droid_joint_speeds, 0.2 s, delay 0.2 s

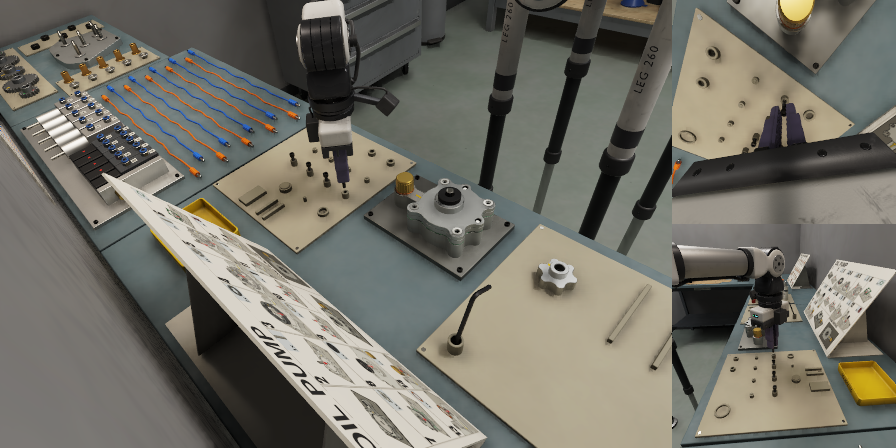R joints 61 96 -92 120 -86 86 -92, 662 -9 57, 0 0 -100, 50 87 0, 9. Torso joints 575. Base. Camera 923 521 527, -28 -65 -71, -85 51 -13

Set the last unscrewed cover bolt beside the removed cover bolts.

[-0.02, -0.03, -0.05, -0.01, -0.05, -0.03, 0.01, 0.95, 0.000, 0.000, 0.000, 0.00]
